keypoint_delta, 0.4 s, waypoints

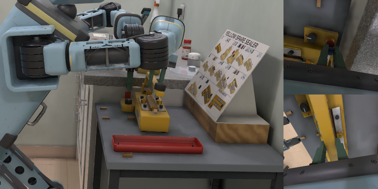R 83 396 1683, -13 99 -2, 99 13 11, 25. L -11 449 1830, 0 100 0, -9 0 100, 14. Base. Camera 536, 2 25 97, 100 -9 0

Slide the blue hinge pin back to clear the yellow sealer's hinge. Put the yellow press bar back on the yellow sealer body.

R477504510557506484508494479 L500500500501500486498500514
